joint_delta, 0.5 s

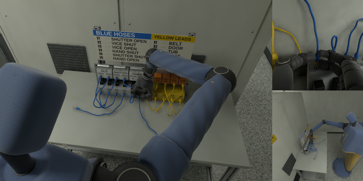R joints 91 34 -105 85 -65 11 50, 858 -159 47, -3 24 -97, -3 97 24, 5, tips 0 -17 160, 15 10 162, -15 12 161. Torso joints 766. Base. Camera -106 -270 1073, 70 10 -71, 14 -99 0

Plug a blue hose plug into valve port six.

R500500501499499502503524t500491498i500517498m500513499 B500500500
